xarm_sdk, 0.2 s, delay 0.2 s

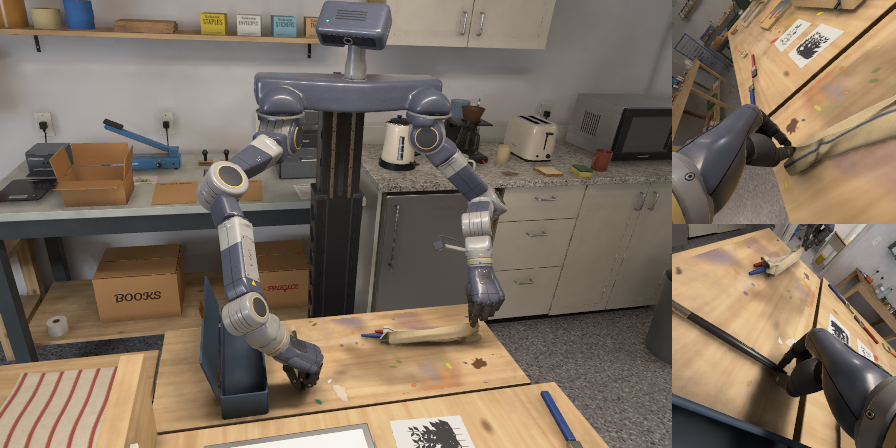R 579 -216 19, 0 1 -100, 2 100 1, 0, tips 16 36 124, 16 57 125, 6 45 63, -10 43 56, -22 42 50. L 495 217 71, 0 0 -100, -100 10 0, 0, tips 14 -39 125, 17 -52 126, 6 -45 63, -10 -43 56, -22 -42 51. Base. Camera 1336 -342 777, -87 21 -44, 21 98 5
right.set_servo_cartesian([579.1, -216.1, 18.9, 179.7, 0.0, 178.9])
right.set_gripper_position(0)
right.move_thumb(16.1, 36.2, 123.7)
right.move_index(16.4, 57.4, 125.2)
right.move_middle(6.5, 45.0, 62.7)
right.move_ring(-10.2, 42.9, 55.5)
right.move_little(-21.9, 41.9, 50.5)
left.set_servo_cartesian([494.7, 217.2, 70.8, 179.9, -0.1, -95.7])
left.set_gripper_position(0)
left.move_thumb(13.6, -39.2, 125.3)
left.move_index(16.5, -51.7, 125.7)
left.move_middle(6.3, -44.9, 62.7)
left.move_ring(-10.4, -43.1, 55.7)
left.move_little(-21.8, -41.7, 50.7)
base.move(0.0, 0.0, 0.0)

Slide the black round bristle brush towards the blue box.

right.set_servo_cartesian([579.3, -216.3, 15.3, 179.9, 0.2, 179.3])
right.set_gripper_position(41)
right.move_thumb(15.8, 32.3, 123.8)
right.move_index(16.1, 61.3, 125.4)
right.move_middle(6.4, 45.2, 63.3)
right.move_ring(-10.4, 43.2, 55.2)
right.move_little(-21.5, 41.9, 50.5)
left.set_servo_cartesian([494.5, 216.9, 71.1, 180.0, -0.1, -95.7])
left.move_thumb(16.6, -53.9, 120.4)
left.move_index(18.4, -38.0, 120.9)
left.move_middle(6.3, -44.6, 63.2)
left.move_ring(-10.6, -43.5, 55.4)
left.move_little(-21.1, -40.9, 51.4)
base.move(0.0, 0.1, 0.0)
